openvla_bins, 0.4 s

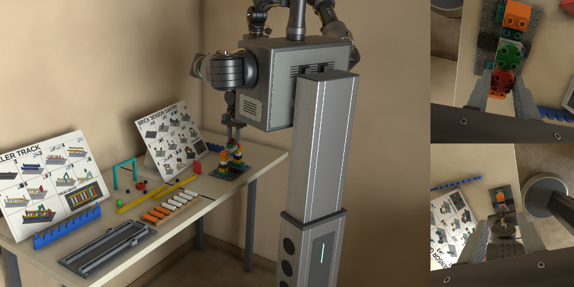R 180 -371 1949, -2 93 36, 83 21 -51, 41. L 85 -16 1991, -2 93 36, -83 -21 51, 30. Base. Camera 855, 2 -93 -36

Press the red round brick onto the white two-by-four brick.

128 128 128 128 128 128 95 128 137 131 128 128 128 1 128 128 128
